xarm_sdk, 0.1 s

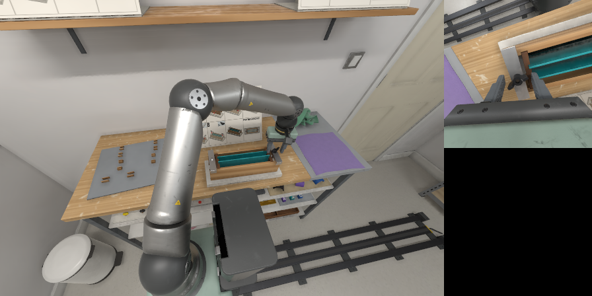R -400 -351 988, 0 0 -100, 98 -20 0, 50. Base. Head -100 48. Camera -81 72 1526, -12 -66 -74, -98 17 0
arm.set_servo_cartesian([-399.7, -351.0, 987.9, 179.8, -0.1, 78.2])
arm.set_gripper_position(384)
base.move(0.0, 0.0, 0.0)
head.move(-100.0, 48.0)

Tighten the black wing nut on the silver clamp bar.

arm.set_servo_cartesian([-400.4, -349.6, 987.8, 179.8, -0.1, 103.2])
head.move(-99.9, 48.0)
